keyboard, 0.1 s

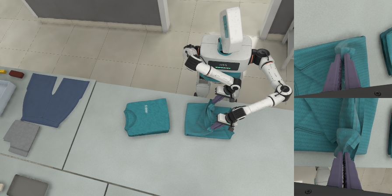R 213 1573 722, -43 90 0, -89 -42 15, 3. L 182 1572 526, -50 87 0, -86 -50 15, 7. Base. Camera 2540, -16 88 44, 98 18 0

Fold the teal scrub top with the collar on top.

R> d9 f11 s1 l1 x3 L> d8 f11 s1
